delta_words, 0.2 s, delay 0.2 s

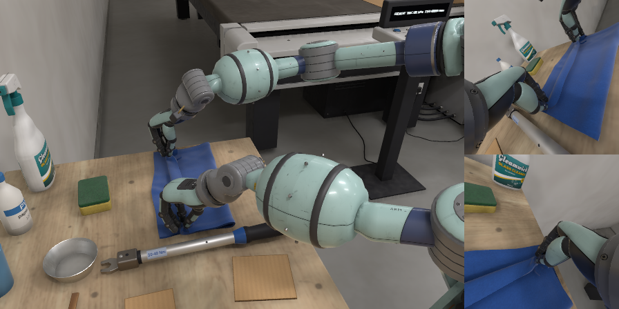R -175 524 809, 0 100 1, -85 -1 52, 0, tips 13 39 125, 21 50 125, 3 52 127, -12 47 122. L -105 525 558, -17 98 10, 87 19 -45, 0, tips 14 -36 125, 21 -50 125, 4 -51 125, -12 -47 122. Camera 555, 0 55 83, 100 1 0

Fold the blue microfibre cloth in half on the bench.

R left 9 away 6 open 35t502481500i500521502m501520499r499524500 L left 7 up 1 near 4 tipaway 1 tipleft 2 open 36t501517499i499475500m500478500r499476500
